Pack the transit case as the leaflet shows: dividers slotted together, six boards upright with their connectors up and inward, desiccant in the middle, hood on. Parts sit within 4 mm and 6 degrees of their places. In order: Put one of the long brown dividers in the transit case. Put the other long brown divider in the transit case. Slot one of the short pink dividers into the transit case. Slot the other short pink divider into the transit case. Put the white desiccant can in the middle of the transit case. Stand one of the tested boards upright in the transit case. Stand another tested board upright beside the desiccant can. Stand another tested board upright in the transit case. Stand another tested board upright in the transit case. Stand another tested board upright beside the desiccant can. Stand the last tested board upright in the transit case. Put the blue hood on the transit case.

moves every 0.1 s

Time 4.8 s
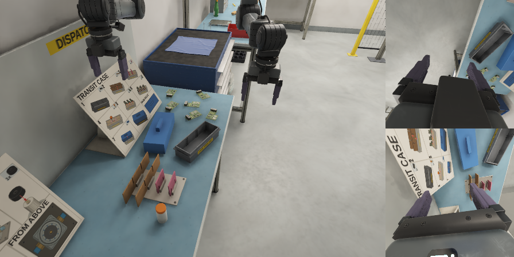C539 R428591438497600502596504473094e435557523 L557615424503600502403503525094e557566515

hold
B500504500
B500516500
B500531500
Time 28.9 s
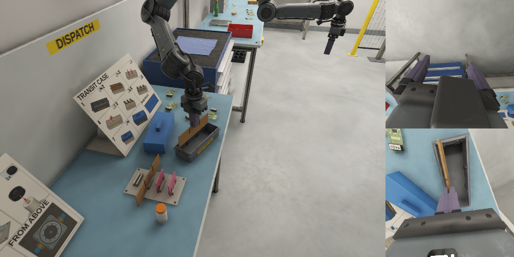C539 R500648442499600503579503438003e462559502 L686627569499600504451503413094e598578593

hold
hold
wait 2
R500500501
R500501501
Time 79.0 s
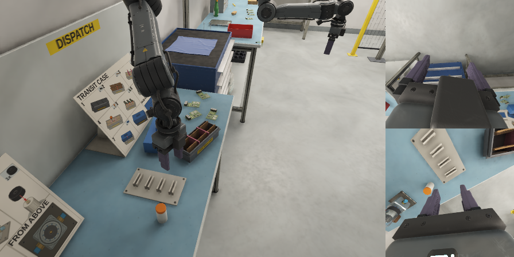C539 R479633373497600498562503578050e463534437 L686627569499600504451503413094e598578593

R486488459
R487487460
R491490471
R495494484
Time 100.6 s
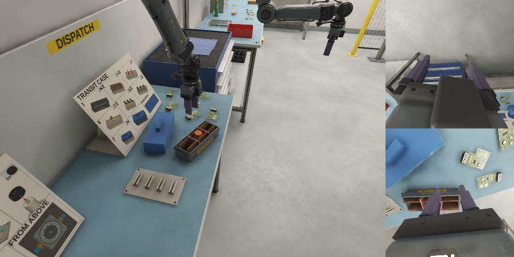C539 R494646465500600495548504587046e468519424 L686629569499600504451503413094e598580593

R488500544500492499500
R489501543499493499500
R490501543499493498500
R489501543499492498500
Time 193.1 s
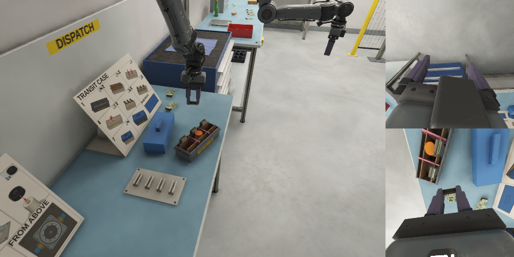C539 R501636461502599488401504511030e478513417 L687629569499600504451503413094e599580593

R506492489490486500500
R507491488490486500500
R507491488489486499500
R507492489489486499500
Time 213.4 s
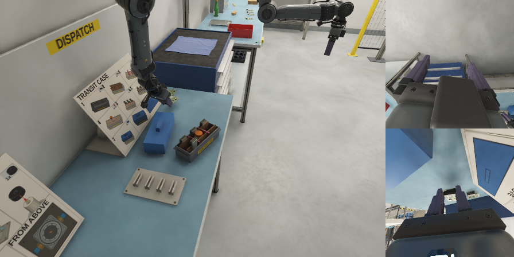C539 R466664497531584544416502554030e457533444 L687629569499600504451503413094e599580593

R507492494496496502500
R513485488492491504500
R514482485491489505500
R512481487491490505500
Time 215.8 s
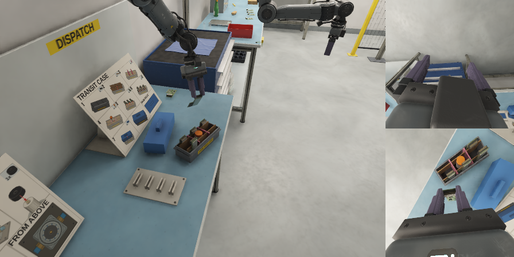C539 R507627462523591465413504452030e460524435 L687629569499600504451503413094e599580593

R510498481488491493500
R511498481489491492500
R510499483490490492500
R510499483490490492500
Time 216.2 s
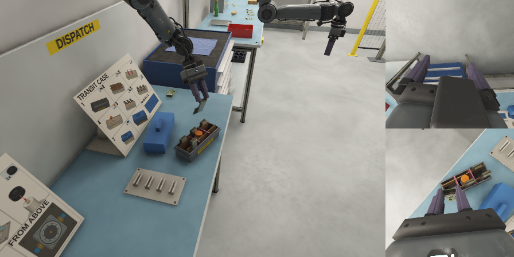C539 R511627455539581455421504439030e459526437 L687629569499600504451503413094e599580593

R510498483490491492500
R510497483490491492500
R509497482490491491500
R509497483491490491500
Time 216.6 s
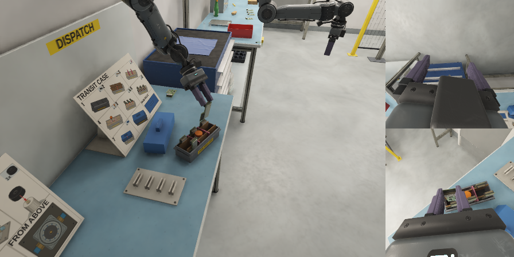C539 R515626448555567451431504428030e459527438 L687629569499600504451503413094e599580593

R509497483492490491500
R507499482492492491500
R493510480495495494500
R481522480
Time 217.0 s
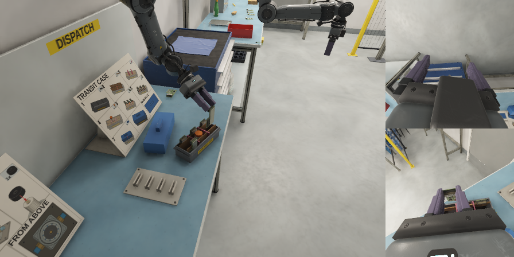C539 R515627440569555452441503420030e459529438 L687629569499600504451503413094e599580593

R483523485
R491517494
R497509499
hold
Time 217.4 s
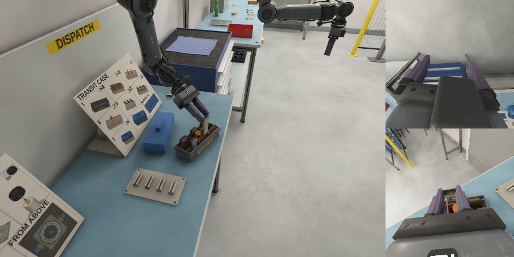C539 R511634436569554452441503419030e459532441 L687629569499600504451503413094e599580593

hold
hold
R499500500
hold
hold
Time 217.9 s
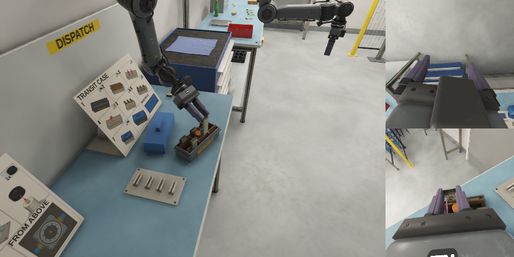C539 R510635436569555452441503420030e459532441 L687629569499600504451503413094e599580593

hold
hold
R501504500
R501507499
R501508499
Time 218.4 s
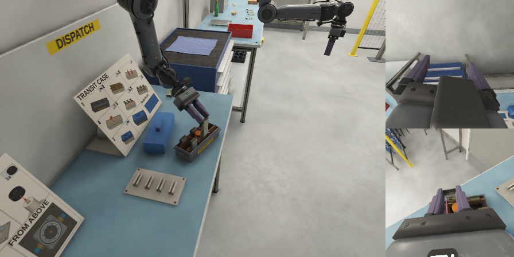C539 R511637436569555452441503419030e459533442 L687629569499600504451503413094e599580593

R500508500499500500500
R500510500
R500512500
R500513500
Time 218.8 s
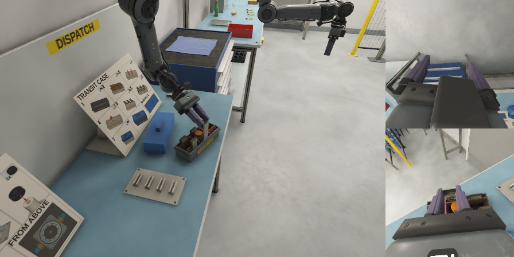C539 R511641436569554451441502419030e459537445 L687629569499600504451503413094e599580593

R500513501
R500512501
R499512500
R499510500
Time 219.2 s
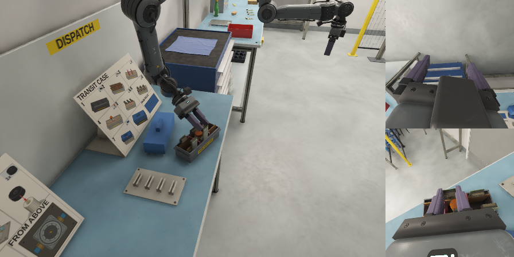C539 R510647436569554451441502419030e460541448 L687629569499600504451503413094e599580593

R500508500
R500506500
R500505500
R500504500
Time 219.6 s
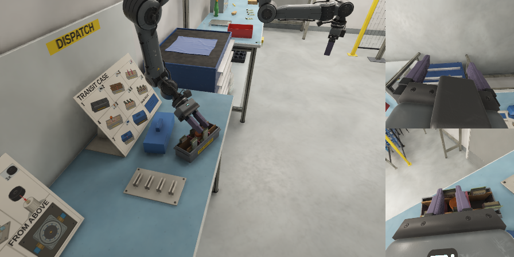C539 R511649436569554451441503419030e460544450 L687629569499600504451503413094e599580593

hold
hold
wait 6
R499501501500501500500
R498502501
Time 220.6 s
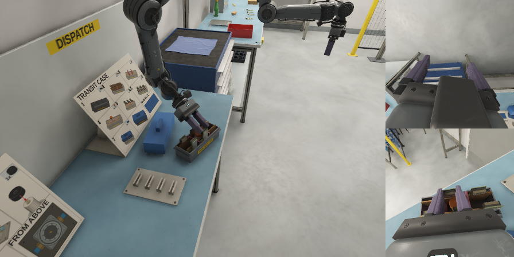C539 R510650436568554451440503420030e460544450 L687629569499600504451503413094e599580593

R499503501
R500503500
R500502500
hold
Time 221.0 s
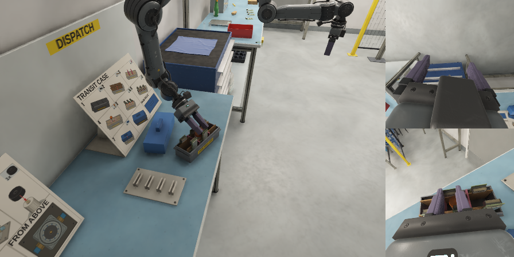C539 R510651436568554451440503420030e460545451 L687629569499600504451503413094e599580593

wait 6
R500500500500500500515
R500500500500500500510
hold
hold
hold
hold
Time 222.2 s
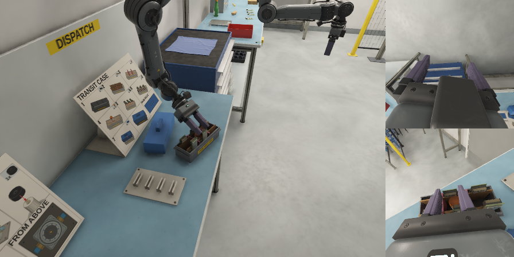C539 R510651436568554451440503420040e460545451 L687629569499600504451503413094e599580593

hold
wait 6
R500497500
R500492500500500499504
R500484499
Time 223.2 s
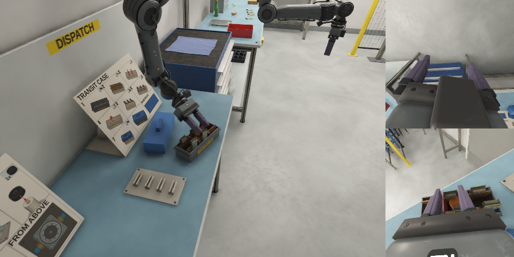C539 R510649436568554451440503420040e460544451 L687629569499600504451503413094e599580593

R499478501501500501500
R494481511504503504500
R488486523506506507500
R485489530508508509500
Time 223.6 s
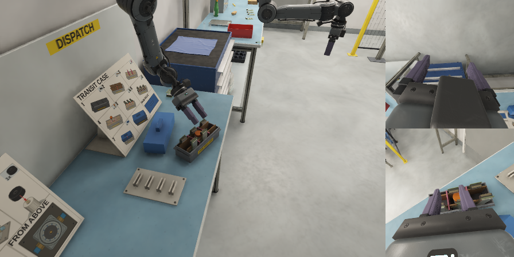C539 R507641443561562451435503424044e458536445 L687629569499600504451503413094e599580593

R485491530509508509500
R486496527509509509500
R486502527510511509500
R487505527511512509500
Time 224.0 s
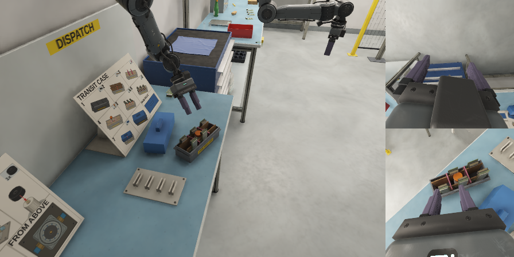C539 R501640455543577453424504436044e456532445 L687629569499600504451503413094e599580593

R487505526511512509500
R487504526511512508500
R486503527512512507500
R485503528513512507500
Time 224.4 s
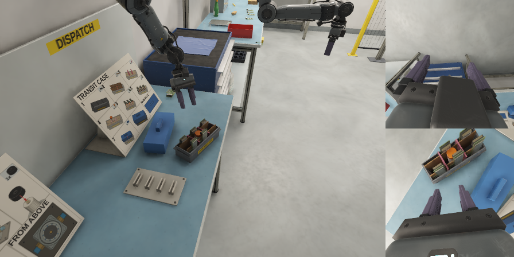C539 R495641466525589462413504452044e455531445 L687629569499600504451503413094e599580593

R485503527513512506500
R486504527513512506500
R487504528513511506500
R488503529514511505500
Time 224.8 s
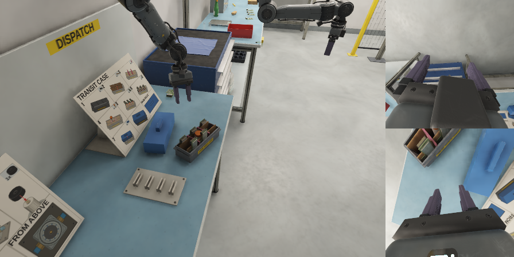C539 R489643477511597477405504469044e455529444 L687629569499600504451503413094e599580593

R488503529514512504500
R487503528514512503500
R487502528515512503500
R488502528515512502500
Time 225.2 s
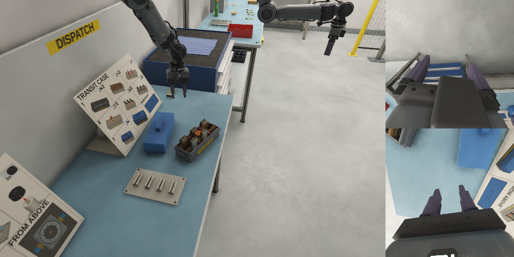C539 R483645488504600496401504488044e456526440 L687629569499600504451503413094e599580593

R489502528515512501500
R488501530515512501500
R489501529515511500500
R489505530514510499500
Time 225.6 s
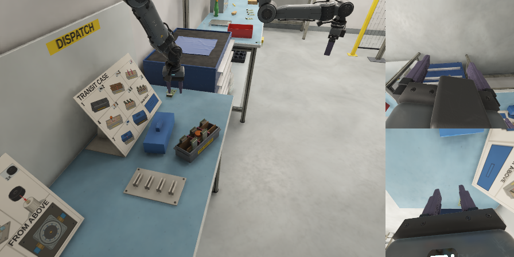C539 R478646501505598518400504506044e457525439 L687629569499600504451503413094e599580593

R488510532513508499500
R488512534513507499500
R489512533513508498500
R489512532513508498500
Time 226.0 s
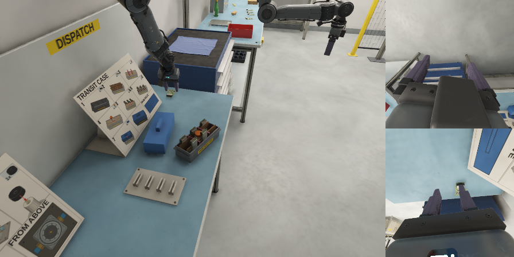C539 R472652515510593536402503519044e455529444 L687629569499600504451503413094e599580593

R489512532513507498500
R489512532513507497500
R489512531512507497500
R493515521507504498500
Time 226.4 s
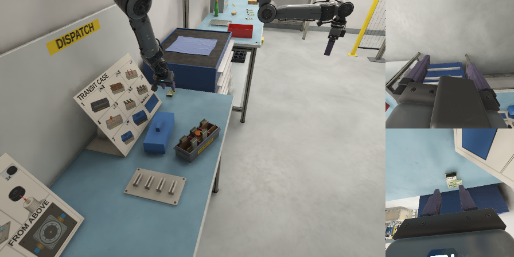C539 R467658528518585550405502530044e453536453 L687629569499600504451503413094e599580593

R497518509
R499512502
R500504500500500501500
hold
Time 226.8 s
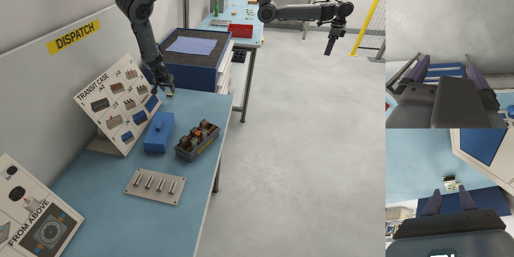C539 R466663529518584551405502530044e453540457 L687629569499600504451503413094e599580593

hold
hold
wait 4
R499508501
R499515502500501499500
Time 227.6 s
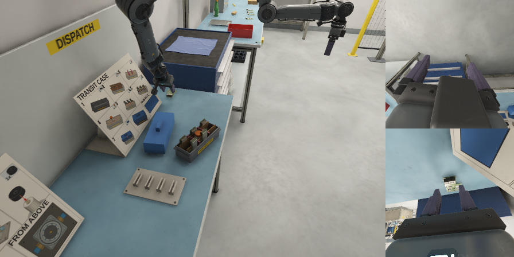C539 R466664529518584551405502530044e454541458 L687629569499600504451503413094e599580593

R500517502
R500515501
R500510500
R500503500
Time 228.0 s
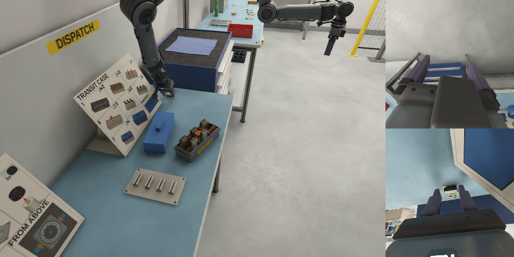C539 R466670530519584551405503531044e455545461 L687629569499600504451503413094e599580593

hold
hold
hold
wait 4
R499503500499500500500
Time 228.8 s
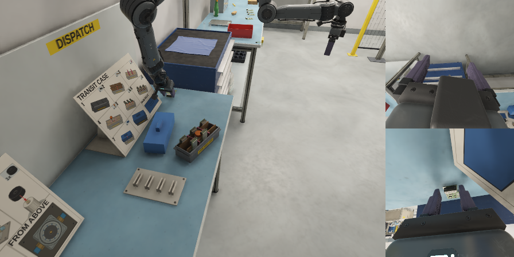C539 R466670530519584550405503531044e455545461 L687629569499600504451503413094e599580593

R499506500499500501500
R500506501
R500504499
R500502499
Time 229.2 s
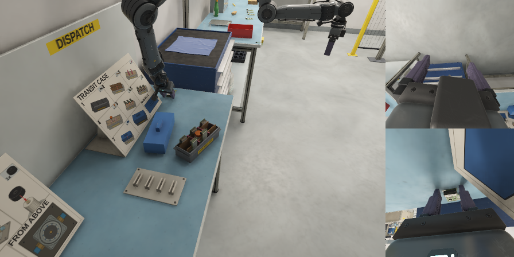C539 R466672530518585550405502531044e455547463 L687629569499600504451503413094e599580593

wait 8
R500500500500500500495
hold
R500500500500500500495
hold
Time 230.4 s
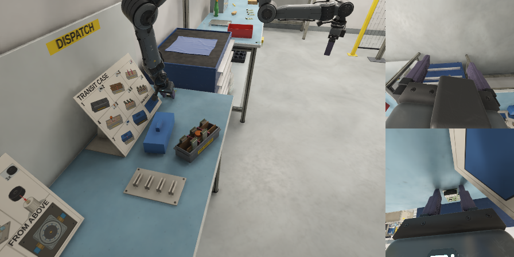C539 R466673530518585550405502531042e455547463 L687629569499600504451503413094e599580593

R500500500500500500495
R500500500500500500495
hold
R500500500500500500495
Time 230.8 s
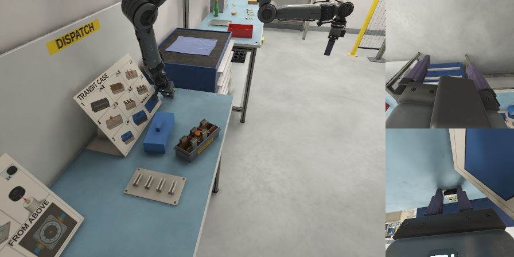C539 R466673530518585550405502531034e455547463 L687629569499600504451503413094e599580593

R500500500500500500495
hold
R500500500500500500495
hold
R500500500500500500495
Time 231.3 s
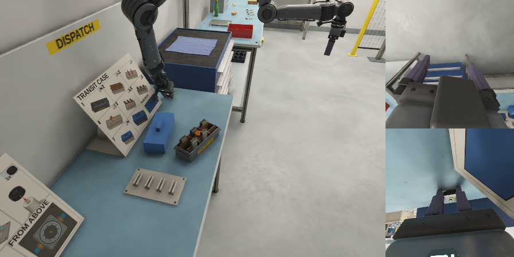C539 R466673530518585550405502531030e455547463 L687629569499600504451503413094e599580593

hold
R500500500500500500495
R500500500500500500504
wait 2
R501492500
R502484500
R502481498
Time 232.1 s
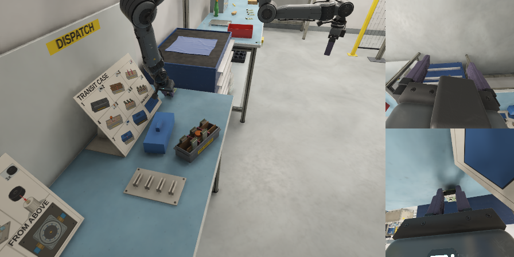C539 R467669530518585550405502531030e454544461 L687629569499600504451503413094e599580593

R504480497499499500500
R511480488495495501500
R517480478490491502500
R522480473487489503500
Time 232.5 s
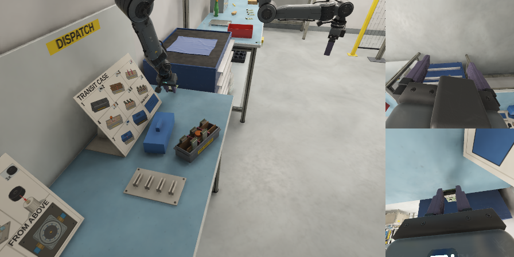C539 R471660524513589544403503523030e454538453 L687629569499600504451503413094e599580593

R523480474487489502500
R523481475487489501500
R523482474486489501500
R522485476487489501500
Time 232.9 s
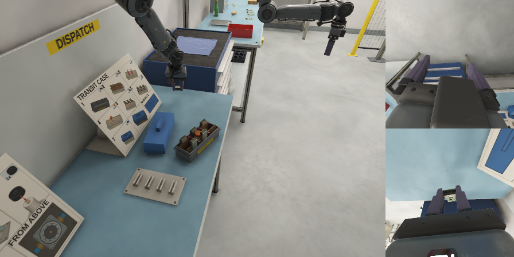C539 R482651513504596526400503506030e456533446 L687629569499600504451503413094e599580593

R520489478488489500500
R519491478488489499500
R518491478487490499500
R518491478487490498500
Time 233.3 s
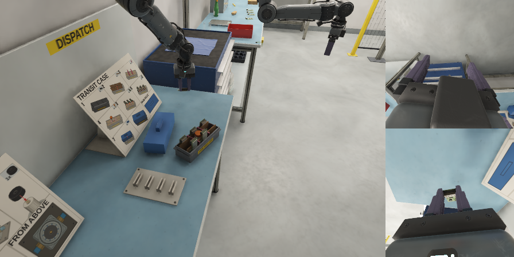C539 R491645504502600508401503488030e456533445 L687629569499600504451503413094e599580593

R519492479488489497500
R520491478488489497500
R521490478488490497500
R521491479488490496500
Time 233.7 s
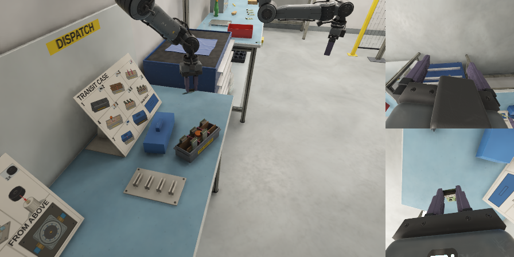C539 R500640495506599491404504472030e456536447 L687629569499600504451503413094e599580593

R520491480487489495500
R520491479487489495500
R520490479488490495500
R522490478488490494500
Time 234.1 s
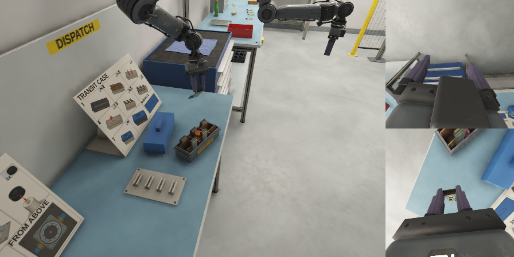C539 R508637488515596477409504458030e456540453 L687629569499600504451503413094e599580593

R522491478488489493500
R519493476488490493500e497500504
R515495473487491492500
R512496473487491491500
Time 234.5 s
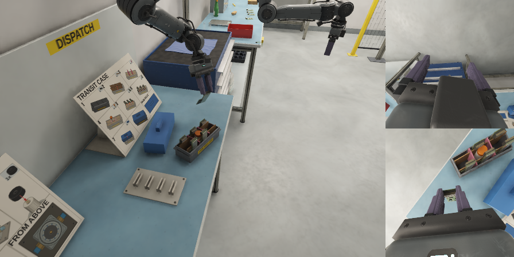C539 R517632477530587462418504442030e455541454 L687629569499600504451503413094e599580593

R513496473488491490500e498495496
R513495473488490490500e496492498
R511494474488490490500
R512494474489491489500
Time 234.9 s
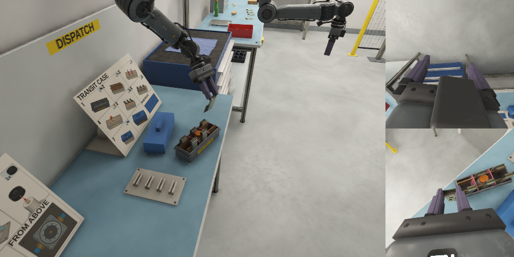C539 R522630466549573453428503430030e455538452 L687629569499600504451503413094e599579593

R513494473489491489500
R514495473490491489500
R511497475491492489500
R498504478494495493500
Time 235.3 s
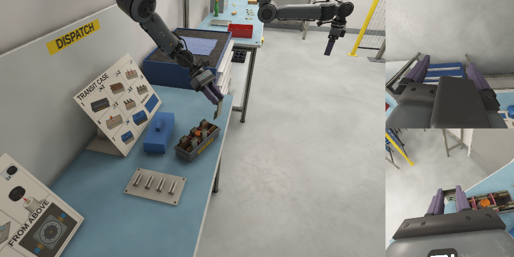C539 R527628455567556451439503421030e457537448 L687629569499600504451503413094e599579593

R486512482
R486516488
R492515494
R497509498
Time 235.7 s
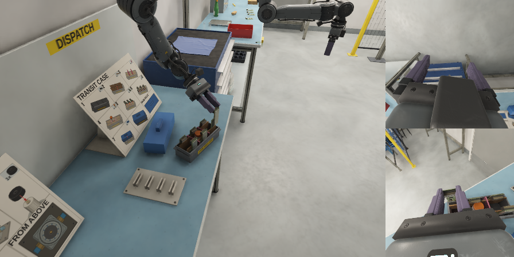C539 R522633450569554451440503420030e457538448 L687629569499600504451503413094e599579593

R499503500
hold
hold
hold
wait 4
